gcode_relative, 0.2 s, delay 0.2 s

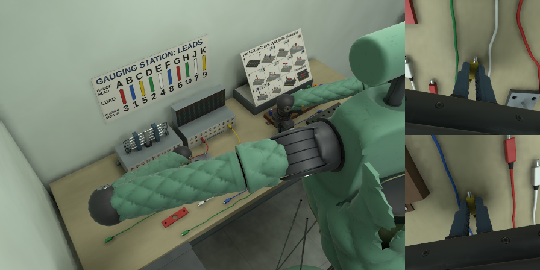R 645 -51 29, 0 0 -100, -97 -23 0, 11. L 493 497 28, 0 0 -100, 99 10 0, 11. Base. Camera -452 634 1332, 68 -17 -72, -29 -96 -5

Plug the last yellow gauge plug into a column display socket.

T1 G91 G1 X9.5 Y39.3 Z15.9 A0.1 B0.1 C10.9 S0.0
T2 G91 G1 X15.9 Y18.9 Z15.4 A-0.1 B-0.2 C-9.6 S0.0
